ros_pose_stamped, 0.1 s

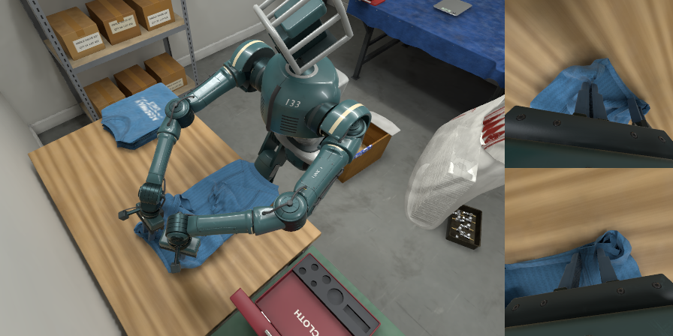R 651 -75 831, 31 -1 -95, -1 -100 0, 28. L 610 96 893, 8 -11 -99, 59 -80 14, 2. Base. Camera 696 541 1871, -39 -46 -80, -76 65 0
right_pose: {position: {x: 0.6511, y: -0.0747, z: 0.8306}, orientation: {x: 0.987, y: -0.002, z: 0.158, w: 0.002}}
right_gripper: {position: 0.0279}
left_pose: {position: {x: 0.6101, y: 0.0955, z: 0.8928}, orientation: {x: 0.947, y: 0.313, z: 0.019, w: 0.067}}
left_gripper: {position: 0.0022}
base: {forward: 0.0000, left: 0.0000, turn_left: 0.000}

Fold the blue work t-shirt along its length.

right_pose: {position: {x: 0.6510, y: -0.0733, z: 0.8306}, orientation: {x: 0.987, y: -0.002, z: 0.158, w: 0.003}}
right_gripper: {position: 0.0239}
left_pose: {position: {x: 0.6101, y: 0.0955, z: 0.8928}, orientation: {x: 0.947, y: 0.312, z: 0.019, w: 0.067}}
left_gripper: {position: 0.0000}
base: {forward: 0.0001, left: 0.0000, turn_left: 0.000}
